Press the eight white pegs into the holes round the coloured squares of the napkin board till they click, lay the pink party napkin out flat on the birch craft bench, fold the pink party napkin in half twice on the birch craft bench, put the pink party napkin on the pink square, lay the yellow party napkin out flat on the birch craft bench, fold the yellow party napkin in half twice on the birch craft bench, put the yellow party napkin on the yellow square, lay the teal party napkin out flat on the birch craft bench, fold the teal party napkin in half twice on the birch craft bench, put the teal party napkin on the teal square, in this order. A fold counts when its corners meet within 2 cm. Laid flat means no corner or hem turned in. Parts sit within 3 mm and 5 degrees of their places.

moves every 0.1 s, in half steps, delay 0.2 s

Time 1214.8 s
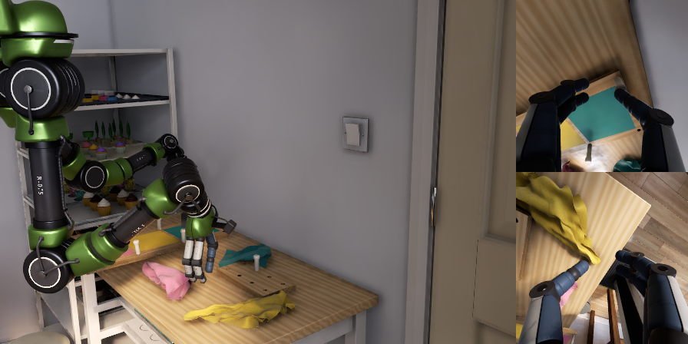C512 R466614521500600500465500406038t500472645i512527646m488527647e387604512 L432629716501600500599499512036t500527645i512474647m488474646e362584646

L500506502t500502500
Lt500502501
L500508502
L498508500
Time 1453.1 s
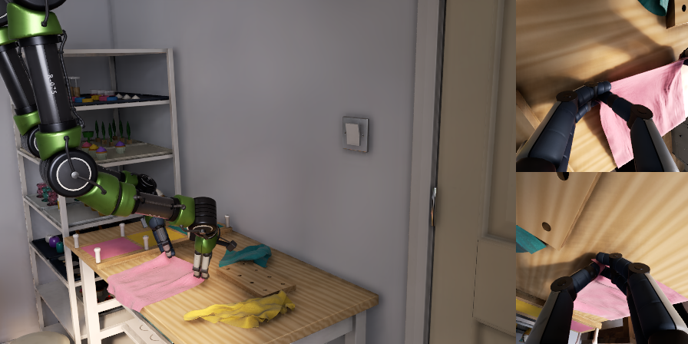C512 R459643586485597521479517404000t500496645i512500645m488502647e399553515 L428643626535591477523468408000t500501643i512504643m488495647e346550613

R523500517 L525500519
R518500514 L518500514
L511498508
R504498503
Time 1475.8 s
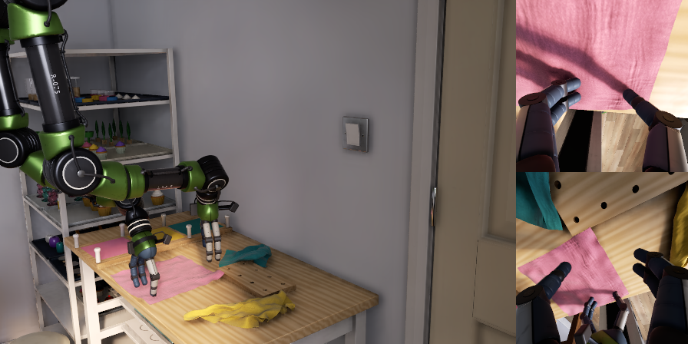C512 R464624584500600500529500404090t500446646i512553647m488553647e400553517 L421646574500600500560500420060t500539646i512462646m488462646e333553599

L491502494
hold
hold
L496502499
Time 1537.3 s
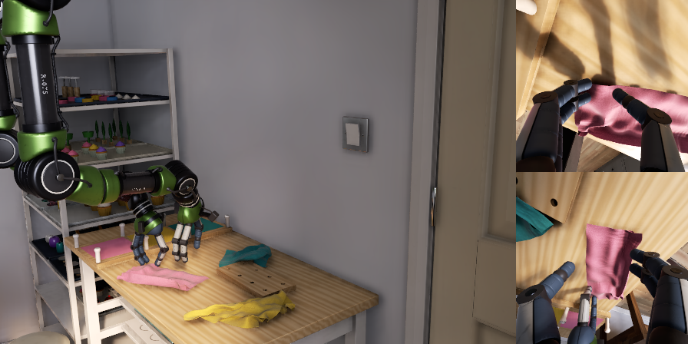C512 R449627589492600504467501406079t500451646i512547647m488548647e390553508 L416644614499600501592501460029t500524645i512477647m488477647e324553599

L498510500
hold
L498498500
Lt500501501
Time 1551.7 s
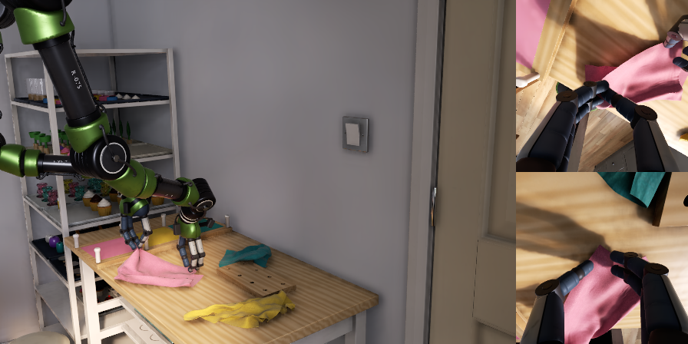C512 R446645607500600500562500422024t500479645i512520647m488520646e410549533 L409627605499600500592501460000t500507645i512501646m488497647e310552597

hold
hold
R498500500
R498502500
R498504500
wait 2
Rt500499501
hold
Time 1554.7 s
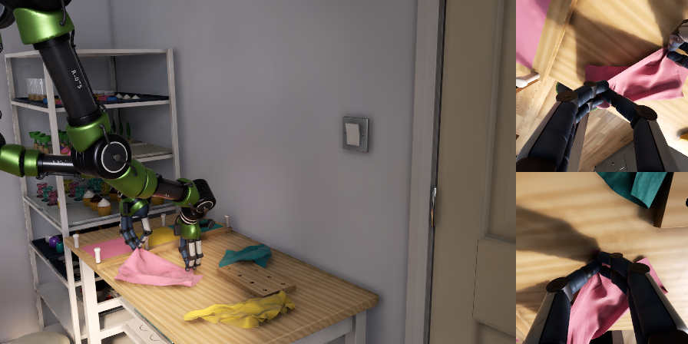C512 R447646607500600500562500422000t500492645i512502647m488502647e411549534 L409627605499600500592501460000t500507645i512501646m488496647e310552597

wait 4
R496506497
hold
hold
R499504496
L500498500
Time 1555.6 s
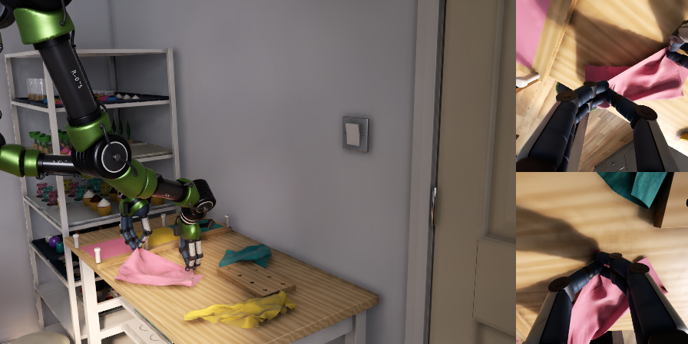C512 R447646607500600500562500422000t500494645i512501647m488502646e411549534 L409627605499600500592501460000t500507645i512501646m488496647e310552597

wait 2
R498494498
R497490495
R497484495
R495480493
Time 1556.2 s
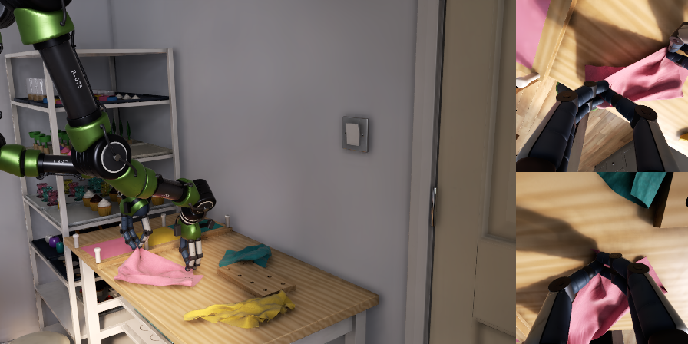C512 R447646607500600499562500422000t500494645i512501647m488502646e411549534 L409627606499600500592501460000t500507645i512501646m488496647e311552597

R495476493
R497476493
R499482496
hold
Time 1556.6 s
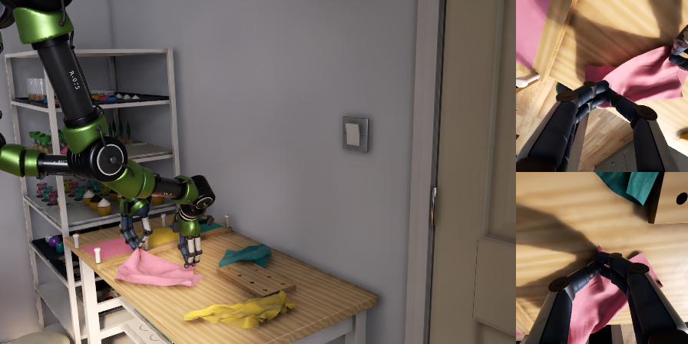C512 R446642606500600500562500422000t500494645i512501647m488502646e409550532 L409627606499600500592501460000t500507645i512501646m488496647e310552597

hold
hold
Rt500502499i500500499m500500499
hold
hold
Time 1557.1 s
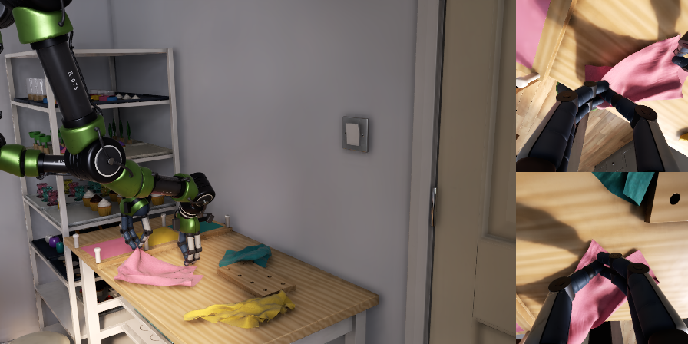C512 R446641606500600499562500422000t500494645i512502647m488503646e408550531 L409627606499600500592501460000t500507645i512501646m488496647e311552597

Rt500505498i500497498m500497499
Rt500506497i500496497m500495498
Ri500496498
hold
Rt500506498i500495498
R498498500500496500500t500505498i500496498m500496498
R496496501502490500500t500496500i500505500m500505500
R493494503502480500500t500482501i500519501m500519501
R491492502500472500500t500476501i500523501m500523501
R489492504500468500500t500479501i500522501m500522501
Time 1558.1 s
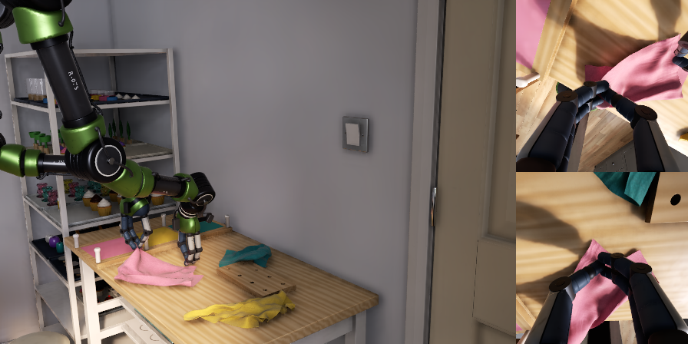C512 R446641606500600500564500423000t500495644i512503646m488503646e408550531 L409627605499600500592501460000t500507645i512501646m488497647e311552597

R489490504500464500500t500488500i500513500m500513500
R489490506500462500500
R489492506500460500500
R489492506500460500500
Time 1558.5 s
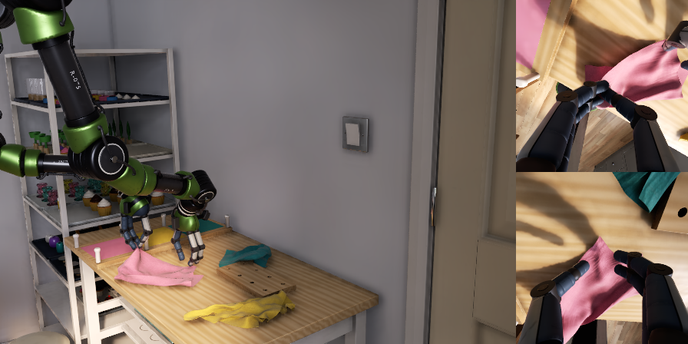C512 R445640607500600500576500435038t500472646i512527647m488527647e410549533 L409627606499600500592501460000t500507645i512501646m488497647e311552597

R489494506500458500500
R489496506500458500500
R490496508500458500500
R491500506500458500500
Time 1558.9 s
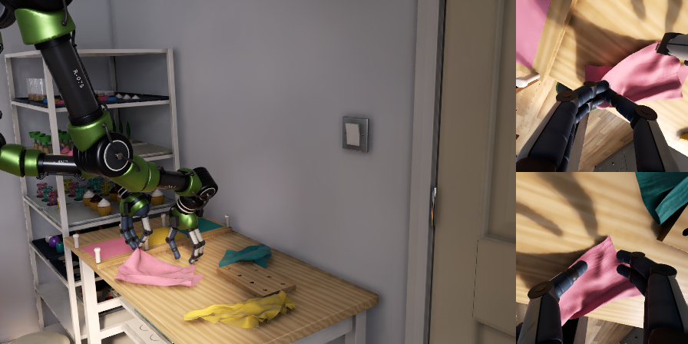C512 R443639608500600500589500455042t500470645i512529647m488529647e411548536 L409627606499600500592501460000t500507645i512501646m488497647e310552597

R489502504500458500500
R489502504500458500500
R489502502500462500500
R493500503500470500500
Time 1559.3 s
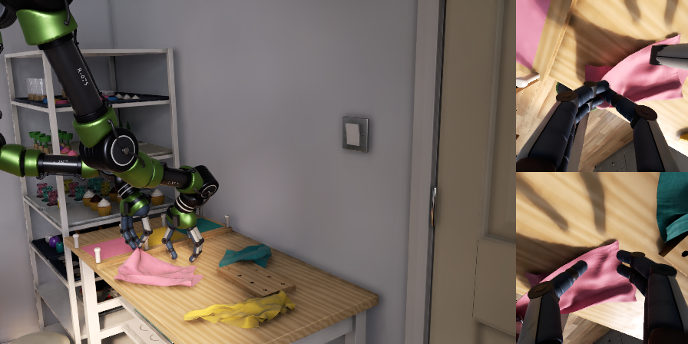C512 R442638610500600500598500478042t500470645i512529647m488529647e414546541 L409627606499600500592501460000t500507645i512501646m488497647e310552597

R494502501500480502500
R496500501
R498498500500496500500
hold
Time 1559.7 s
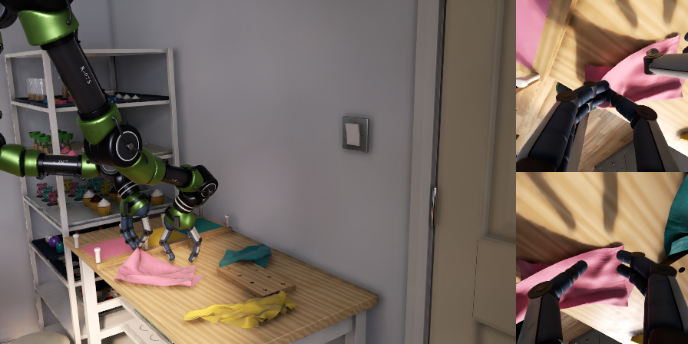C512 R440639610500600501600500497042t500470645i512529647m488529647e415544545 L409627606499600500592501460000t500507645i512501646m488497647e310552597

hold
hold
R498500498
R498504498
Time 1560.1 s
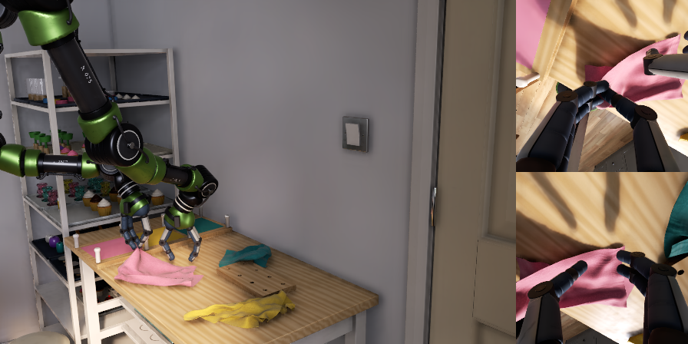C512 R440639610500600500600500498042t500470645i512529647m488529647e415544545 L409627606499600500592501460000t500507645i512501646m488497647e310552597

R498508498
R498510498498500498500
R498512498
R498512498
R498512498500502498500
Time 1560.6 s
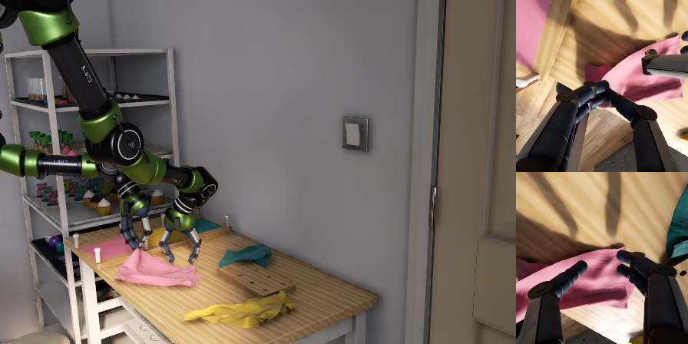C512 R440640610500600500600500498042t500470645i512529647m488529647e416544546 L409627606499600500592501460000t500507645i512501646m488497647e310552597

R500512498
R498514498
R498514498
R498512500
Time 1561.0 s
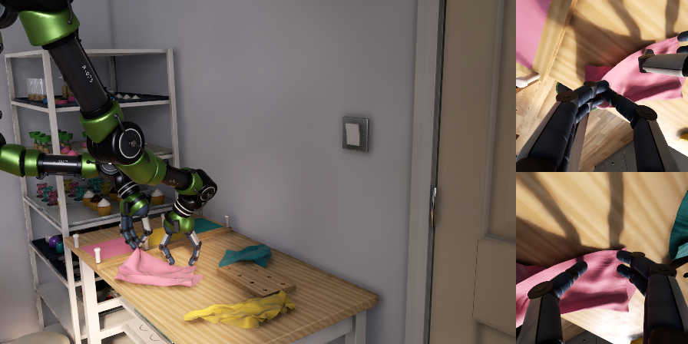C512 R440643610501600500600499498042t500470645i512529647m488529647e416543547 L409627606499600500592501460000t500507645i512501646m488497647e310552597

R498512500
R498508500
hold
hold
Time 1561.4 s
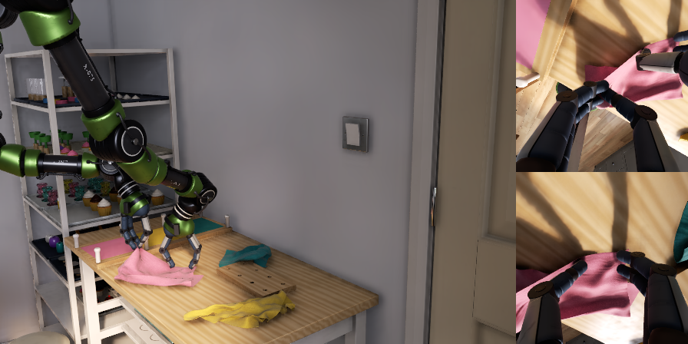C512 R440645610502600500600498498042t500470645i512529647m488529647e417542548 L409627606499600500592501460000t500507645i512501646m488497647e310552597

R500500498
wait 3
R498500498
R498502498
R498504498
hold
hold
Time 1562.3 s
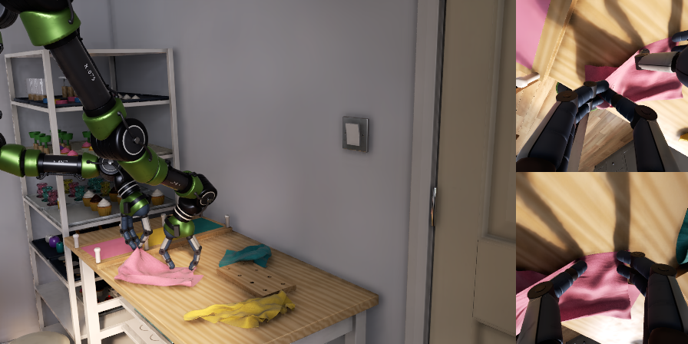C512 R440646610501600500600499498042t500470645i512529647m488529647e417542549 L409627606499600500592501460000t500507645i512501646m488497647e310552597

hold
Rt500505500i500495500m500495500
hold
Ri500495500m500495500
R498504498t500505500i500495500m500495500
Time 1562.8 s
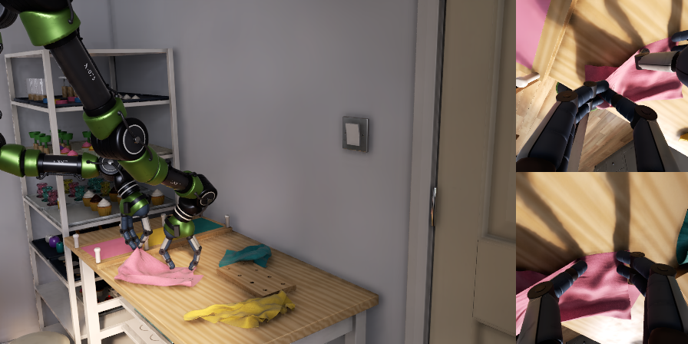C512 R440646610501600500600499498039t500471645i512527647m488527647e418542549 L409627605499600500592501460000t500507645i512501646m488496647e311552597

Ri500495500m500495500
Rt500505500i500495500m500495500
Rt500499500i500495500m500495500
Ri500495500m500495500
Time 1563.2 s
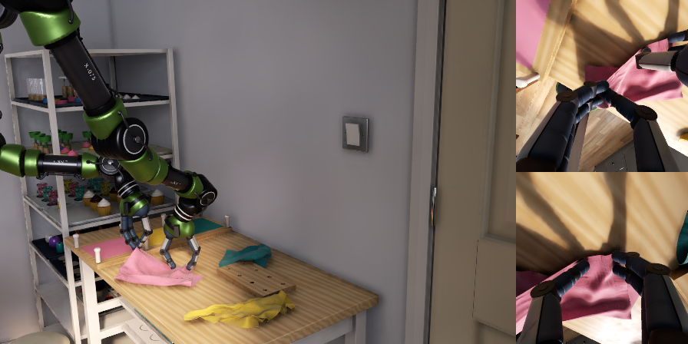C512 R440646610501600500600499498031t500474645i512521647m488522647e418541550 L409627606499600500592501460000t500507645i512501646m488496647e311552597

Ri500495500m500495500
Ri500495500m500495500
Ri500495500m500495500
Ri500495500m500495500
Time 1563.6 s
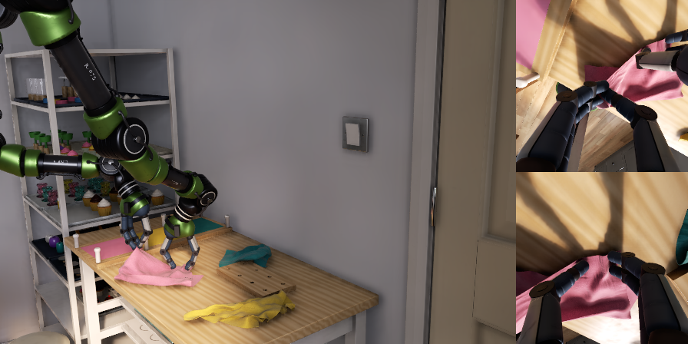C512 R440646610501600500600499498027t500472645i512516647m488516647e418541550 L409627606499600500592501460000t500507645i512501646m488496647e311552597

Ri500495500m500495500
Ri500495500m500495500
Ri500495500m500495500
Ri500495500m500495500
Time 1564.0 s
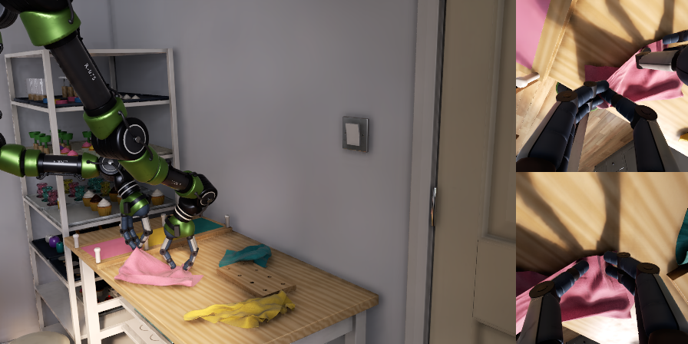C512 R440646610501600500600499498021t500472645i512510647m488511647e418541550 L409627606499600500592501460000t500507645i512501646m488496647e311552597

Ri500495500m500495500
Ri500495500m500495500
Ri500495500m500495500
Ri500499500m500499500
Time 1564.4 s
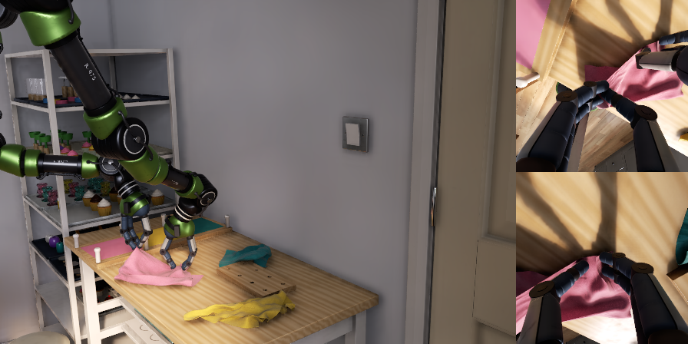C512 R440646610501600500600499498016t500472645i512504647m488505647e418541550 L409627606499600500592501460000t500507645i512501646m488496647e311552597

Rt500504499i500498499m500498499
Rt500508499i500496498m500496498
hold
Rt500507498m500496498
Rt500506499i500497499m500497499
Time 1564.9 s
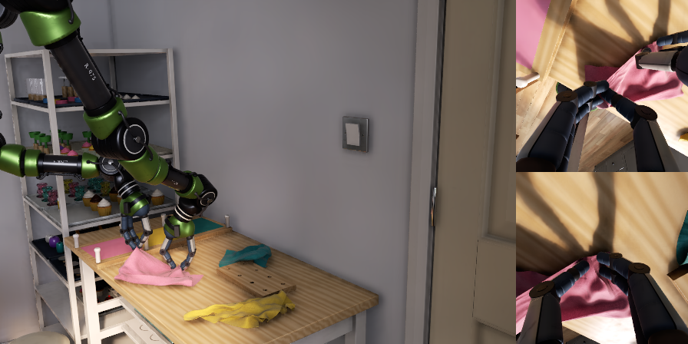C512 R440646610501600500600499498010t500474645i512501646m488502646e418541550 L409627606499600500592501460000t500507645i512501646m488496647e311552597

Rt500506499
hold
Ri500498499
Rm500498500
Rt500505499i500497499
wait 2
Rm500499499
R501502496t500507498i500496498m500498498
R499496494t500508498i500495498m500497498 L498500498
R500490492500504498500t500508498 L498502498502498502500
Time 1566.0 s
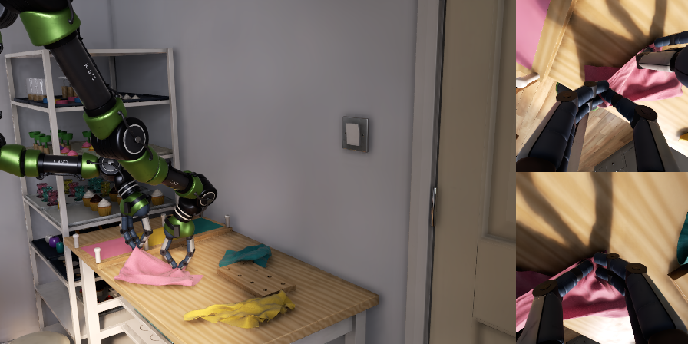C512 R440646610501600500600499498002t500478644i512497645m488497645e418541550 L409627606499600501592501460000t500508645i512501646m488496647e311552597

R500480490500506500500t500507498 L498506500
R501474486500508500500m500498500 L498506500
R500472480500508502500t500506499 L498510502500498500500
R501474476500512500500m500497499 L500514502500496500500
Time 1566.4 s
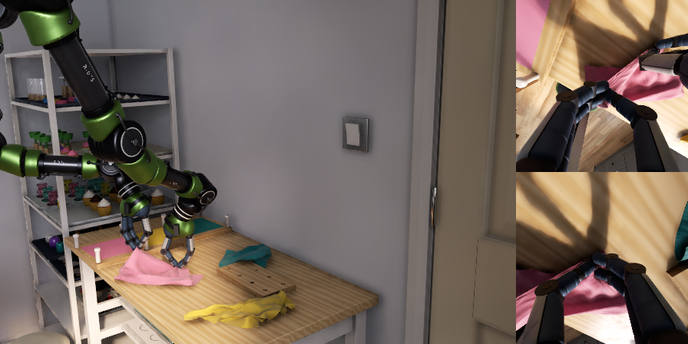C512 R440644609501600500600499496000t500482643i512496645m488495643e416543547 L409627606498600501592502461000t500507645i512501646m488496647e311552597

R502478472500514500500 L500516502
R502482470500516500500t500506498 L502518500500496498500
R504484468500518500500 L504520501498496498500
R504488468500520500500 L504524503498496498500
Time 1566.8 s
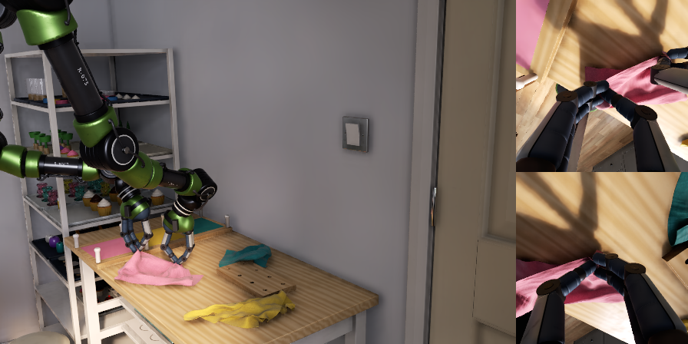C512 R440640606501600500599499490000t500483644i512496645m488495644e413546540 L409630606498600501593502463000t500507645i512501646m488496647e311552597

R504494468500518500500 L505528503498494498500
R504500470500518500500 L504532503500494498500
R503508476500516500500 L504532503500494498500
R502514480500514500500 L504530503
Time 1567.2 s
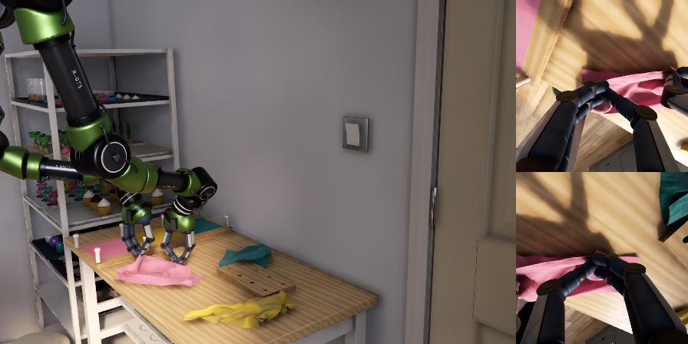C512 R441638601501600500598499479000t500483644i512496645m488495644e410549534 L410634607499600500594501465000t500507645i512501646m488496647e313552597

R503514484500512500500 L504526503500496500500
R502512488500508500500 L504520503
R502508492
hold
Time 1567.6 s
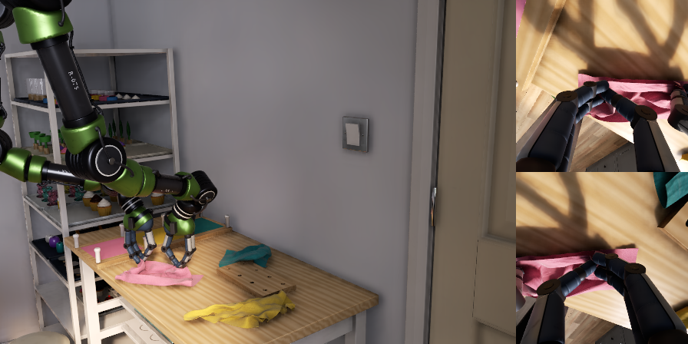C512 R442640597500600500596500471000t500483644i512496645m488495644e409550531 L411639607499600500595501467000t500507645i512501646m488496647e315552597

hold
hold
L498500500
R500504498 L498504500
R500506498 L498510500
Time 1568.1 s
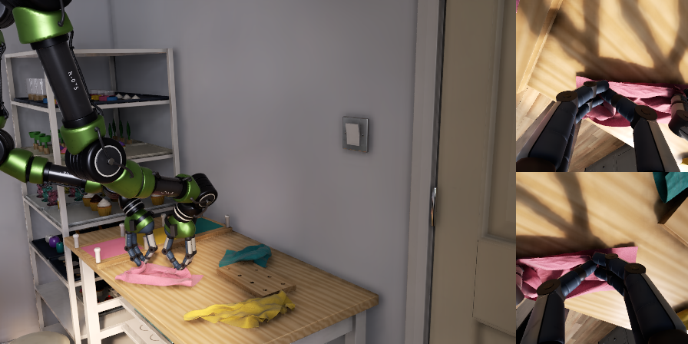C512 R442641596500600500595500469000t500483644i512496645m488495644e409550530 L411640607499600500595501468000t500507645i512501646m488496647e316553597

R501510496 L498514500500498498500
R501510496500502500500 L498514500
R501510496 L496514499
R500510498 L498514500
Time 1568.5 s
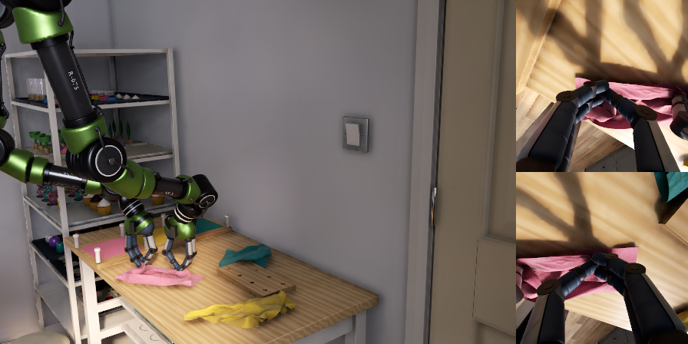C512 R442642596500600500595500469000t500483644i512496645m488495644e409550531 L411642608499600500595501468000t500507645i512501646m488496647e316553597

R500508498 L498510500
hold
L498502500
hold
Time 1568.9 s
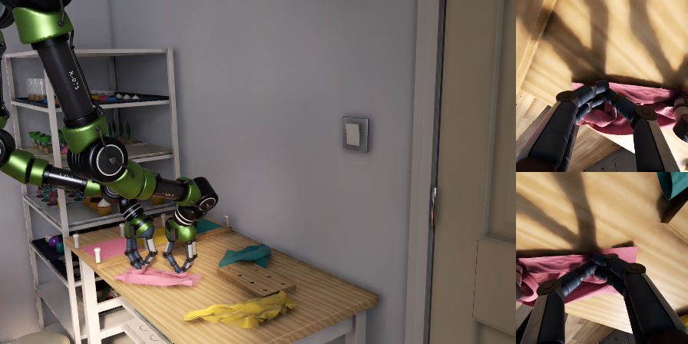C512 R443644596500600500595500468000t500483644i512496645m488495644e410550531 L411644608500600500595500469000t500507645i512501646m488496647e317553598

R498500498
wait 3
Rt500505498i500498498m500499499 Lt500492496i500504497m500507496
Rt500502500i500508501m500509501 Lt500500499i500494500m500498499
Rt500498501i500519501m500520502 Lt500509501i500484501m500488500
Rt500496502i500521502m500522502 Lt500513501i500481501m500485500
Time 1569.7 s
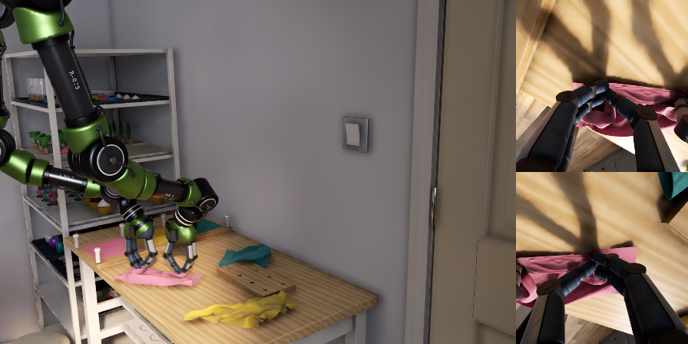C512 R443644596500600500595500468000t500483644i512497645m488496644e410550531 L410645608500600500595500469000t500507645i512501646m488496647e317553598

Ri500517501m500517502 Lt500513501m500486500
Lt500507500m500492500
Lm500497500
hold
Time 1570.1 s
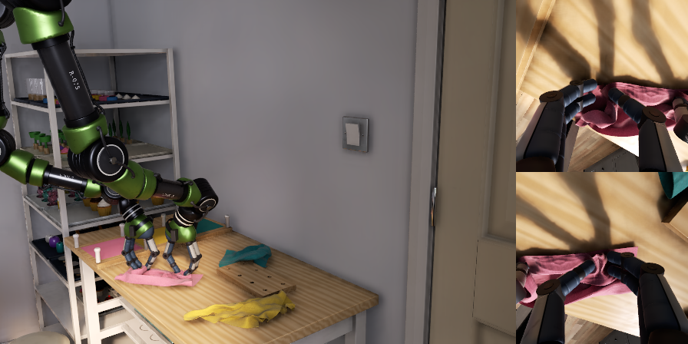C512 R443644596500600500595500468019t500480645i512517646m488517646e410550531 L410645608500600500595500469019t500519645i512483646m488482646e317553598

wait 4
R502488498t500491500i500508500m500509500 L496488499t500509500i500491500m500491500
R507478497t500483500i500517500m500517500 L494476499t500517500i500482500m500482500
R511464496502500500500t500482500i500518500m500518500 L490462500500502500500t500517500i500482500m500482500
R513456494502502500500 L485454501500504500500
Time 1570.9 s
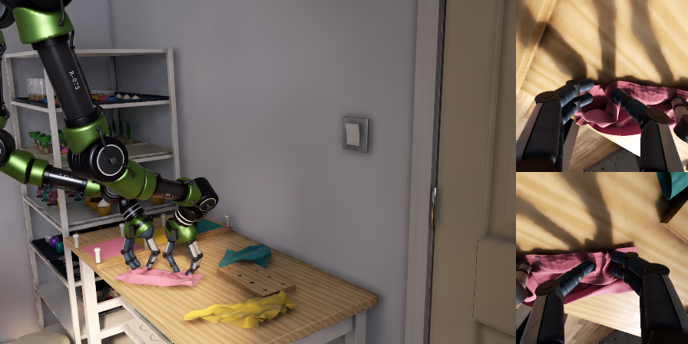C512 R443643596500600500595500468029t500476646i512522646m488522647e410550531 L410644608500600500595500469030t500524645i512477647m488477646e317553598

R514450493500504500500 L482448500500506500500
R513450488500506500500 L482448500500508500500
R511456488500508500500 L484454499500508500500
R509464487 L488464500
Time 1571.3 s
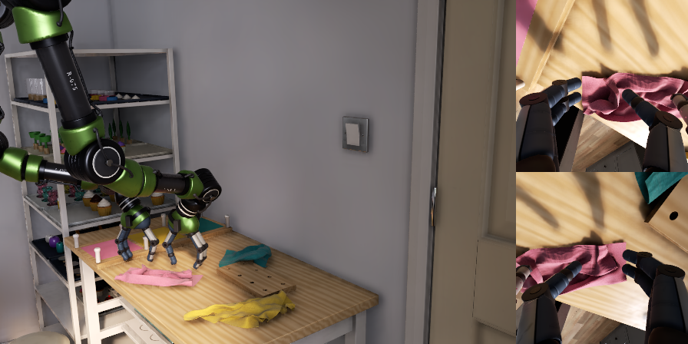C512 R445636595500600500594500467059t500461646i512537646m488537647e408550529 L408636608500600500594500467059t500538645i512463647m488462646e312552597

R505478493 L492478498500504500500
hold
R500496498
hold
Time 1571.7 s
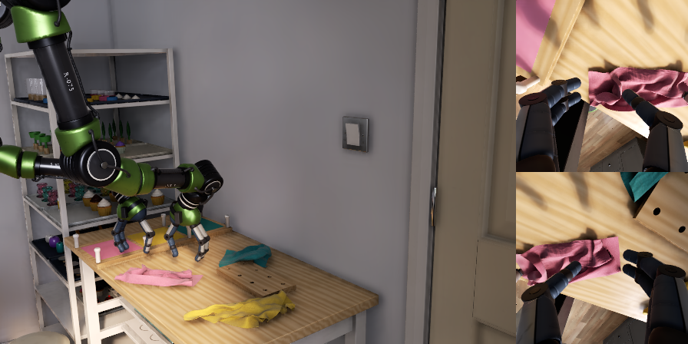C512 R447631593500600501593500464060t500461646i512538646m488537647e407551526 L406631608500600500593500464059t500539645i512462647m488462646e309551595

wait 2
R499498496500502500500 L498500500500500498500t500495500i500505500m500508500
R499496494500504500500 L500502502497500493500m500510500
R502494490500506500500 L500506502496502491500t500495500i500505500m500505500
R502492488500508500500 L502506502494502489500t500495500i500505500m500505500
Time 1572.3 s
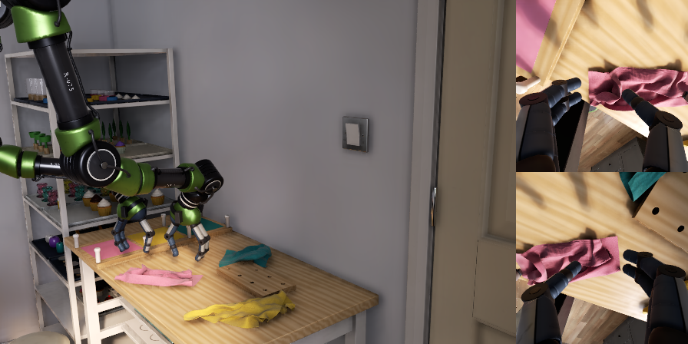C512 R447631593500600500593500464060t500461646i512538646m488537647e407551526 L406631608501600500593499463055t500537645i512464647m488465646e309551595

R503492486500508500500 L500506502494502487500t500495500i500505500
R503492486500508500500 L499506504494502487500t500499500i500501500m500501500
R505492487500508500500 L500506502494502487500t500492499i500506499m500506499
R505490487500508500500 L502506502494502487500t500498500i500502500m500501500
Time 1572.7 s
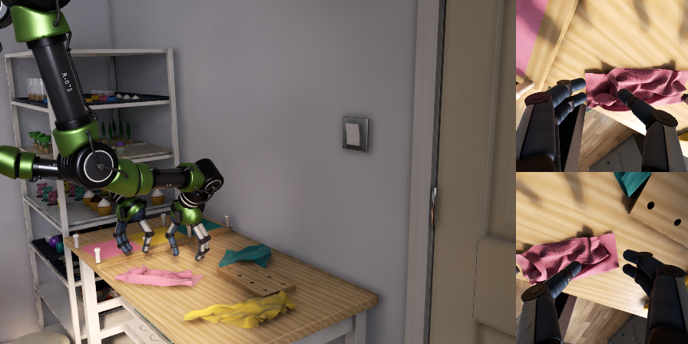C512 R448630591500600500591500460060t500461646i512538646m488537647e406551525 L407632609507600497592492462043t500531645i512469647m488471646e308551594

R505490487500508500500 L502506502494502487500t500493498i500506499m500505499
R505490487500508500500 L501506504494502487500t500502501i500500501m500498501
R503492486500506500500 L499506504494500487500
R503492486500506500500 L499506504494500489500t500503501i500498500
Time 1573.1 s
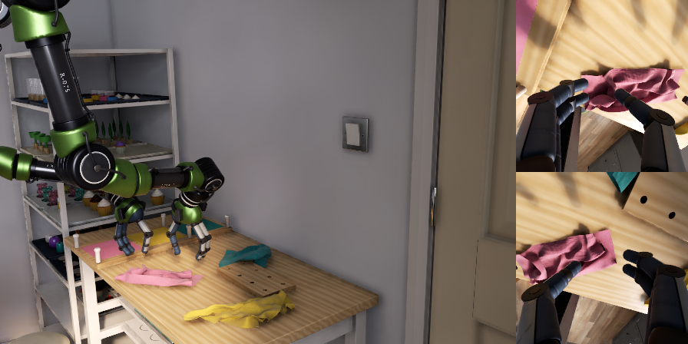C512 R449628589500600500589500455060t500461646i512538646m488537647e405552523 L407633609515599493591484462035t500526644i512473646m488474646e307551593

R503490484500508500500 L500506502494502489500m500499500
R503490484498508500500 L502506502496502487500
R503492484498508500500 L502508502496502487500
R505492487500508500500 L500508502494502487500
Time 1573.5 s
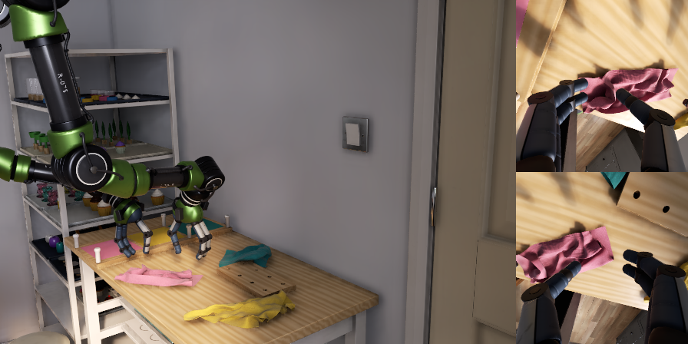C512 R450627587500600500588500452060t500461646i512538646m488537647e404552521 L408634610522597490589476462039t500529645i512472646m488472647e307551591

R504492489500508500500 L500508502494502487500
R502492488500508500500 L500508502494502487500
R503492486500508500500 L500506502494502489500
R503492486500508500500 L500508502496502491500
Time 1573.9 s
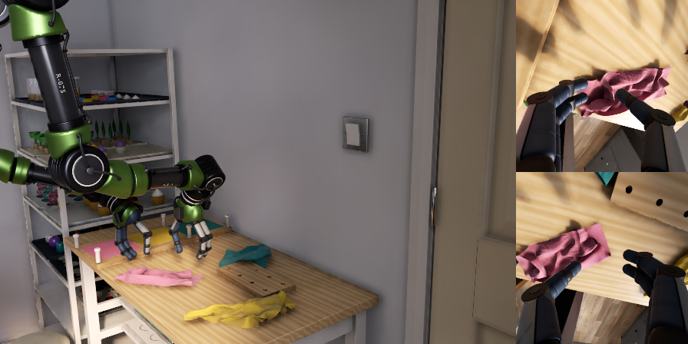C512 R451626585500600500585500448060t500461646i512538646m488537647e403552520 L408635610529595487587468461040t500529645i512472646m488472647e307551590

R503492486500508500500 L502508502498500491500
R503492486500510500500 L502508500497500493500
R503492486500510500500 L500508500497500493500
R503492486500510500500 L500508500
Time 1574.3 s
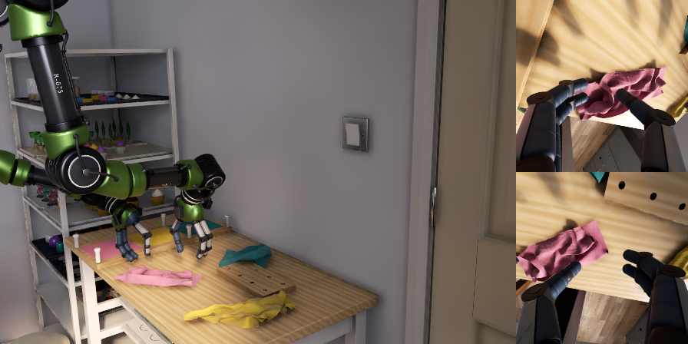C512 R451624583500600500583500444060t500461646i512538646m488537647e401553518 L409637611534593484584463462040t500529645i512472646m488472647e308551589

R503494484500510500500 L500510500499502496500
R503492484500510500500 L502508500497502493500
R503492486500510498500 L502508500
R503492486500510498500 L500508498497500495500
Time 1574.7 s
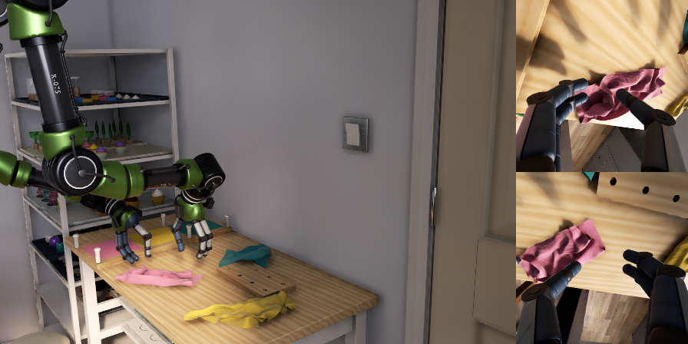C512 R452623581499600500579500439060t500461646i512538646m488537647e400553517 L409638611537591483583460462040t500529645i512472646m488472647e309551589

R503492486500510500500 L500508498499500496500
R503492486500510500500 L500508498499500496500
R503494486500510500500 L500508498499500494500
R503494486500510500500 L502508498
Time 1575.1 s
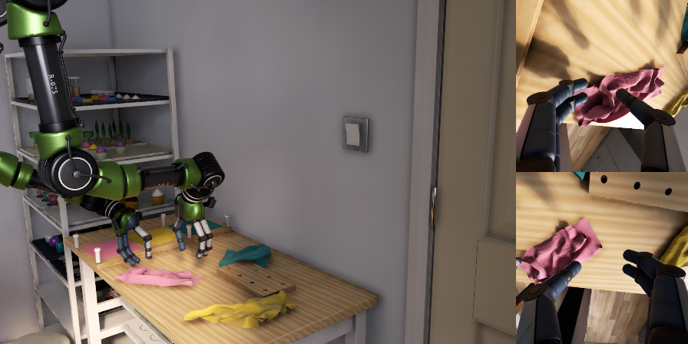C512 R453622579500600500575500434060t500461646i512538646m488537647e398553515 L409640611539590481582457462040t500529645i512472646m488472647e310551590

R502492488500510500500 L502508498499500496500
R500492488500510500500 L502506498
R501492486500510500500 L503504496498502498500
R501492486500510500500 L503502496
